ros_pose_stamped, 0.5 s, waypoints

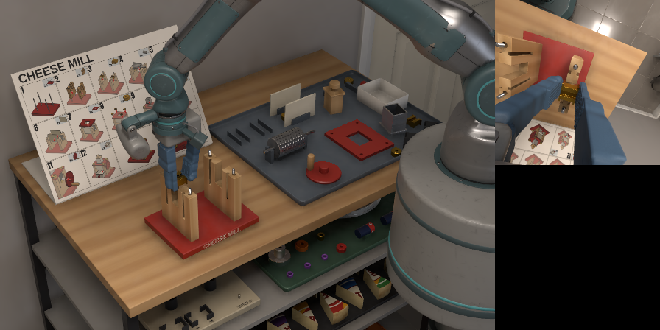R 425 447 149, 0 0 -100, -7 100 0, 26. Base. Camera -759 1073 1165, 67 -46 -59, -56 -83 1
pose: {position: {x: 0.4248, y: 0.4468, z: 0.1495}, orientation: {x: 0.033, y: -0.999, z: 0.000, w: 0.001}}
gripper: {position: 0.0264}
base: {forward: 0.0000, left: 0.0000, turn_left: 0.000}

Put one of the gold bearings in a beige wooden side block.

pose: {position: {x: 0.4251, y: 0.4459, z: 0.1460}, orientation: {x: 0.033, y: -0.999, z: 0.001, w: 0.001}}
gripper: {position: 0.0005}
base: {forward: 0.0000, left: -0.0002, turn_left: 0.000}
